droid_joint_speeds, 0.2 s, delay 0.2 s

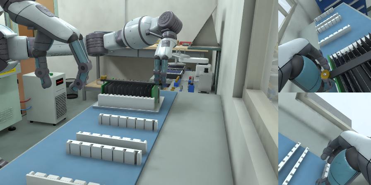R joints 148 78 -85 115 -101 87 -134, 672 -431 222, 0 0 -100, 99 -17 0, 52, tips 21 22 153, 34 94 154, 9 94 154. L joints 126 25 -72 60 112 -87 -57, 891 67 123, 0 0 -100, 7 100 0, 18, tips 26 -38 153, 34 -81 155, 8 -72 153. Torso joints 279. Base. Camera 885 -949 351, -8 96 -27, 100 9 2

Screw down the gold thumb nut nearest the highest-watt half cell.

[-0.01, -0.01, -0.01, -0.01, 0.00, 0.00, 0.00, 0.56, 0.000, 0.000, 0.000, 0.000, 0.000, 0.000, 0.000, 0.000, 0.000, 0.00, -0.01, 0.00, -0.03, 0.00, 0.00, -0.01, 0.70, -0.009, 0.007, 0.000, 0.000, 0.000, 0.000, 0.004, -0.023, 0.002, 0.000, 0.000, 0.000, 0.00]
